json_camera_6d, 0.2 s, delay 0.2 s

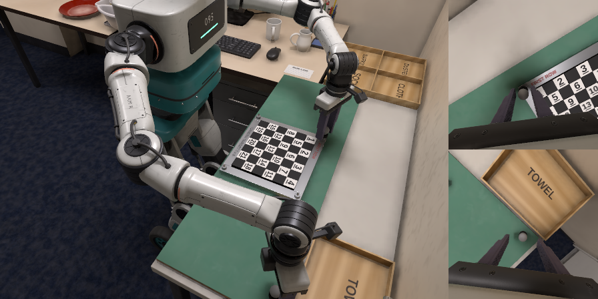R 116 298 703, 1 69 72, 14 71 -69, 76. L 334 -58 1070, 2 69 72, -76 48 -44, 41. Base. Camera 788, -1 -69 -72
{"right": {"position": [0.116, 0.298, 0.703], "rotation": [0.990, -0.103, 0.092, 0.138, 0.712, -0.689], "gripper": 0.076}, "left": {"position": [0.334, -0.058, 1.070], "rotation": [0.647, 0.542, -0.536, -0.762, 0.476, -0.439], "gripper": 0.041}, "base": [0.000, 0.000, 0.000]}

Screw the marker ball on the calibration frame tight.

{"right": {"position": [0.116, 0.298, 0.703], "rotation": [0.990, -0.103, 0.092, 0.138, 0.712, -0.689], "gripper": 0.076}, "left": {"position": [0.334, -0.058, 1.070], "rotation": [0.675, 0.526, -0.517, -0.737, 0.497, -0.457], "gripper": 0.037}, "base": [0.000, 0.000, 0.000]}
